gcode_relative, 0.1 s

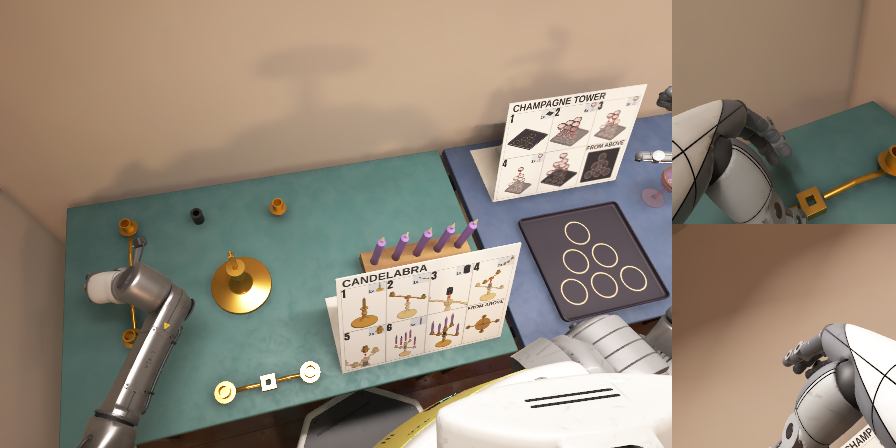R 317 -593 558, 86 50 -12, 51 -80 30, 104, tips 9 -10 133, 25 112 135, 7 113 135, -11 113 131. L 705 370 117, 40 -16 -90, -32 -95 2, 56, tips 13 -15 134, 25 -87 136, 6 -87 135, -10 -44 71. Base. Camera 185 170 1123, 36 -28 -89, -50 -86 7

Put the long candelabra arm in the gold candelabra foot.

T2 G91 G1 X0.7 Y1.5 Z-8.5 A0.6 B0.6 C0.9 S55.7
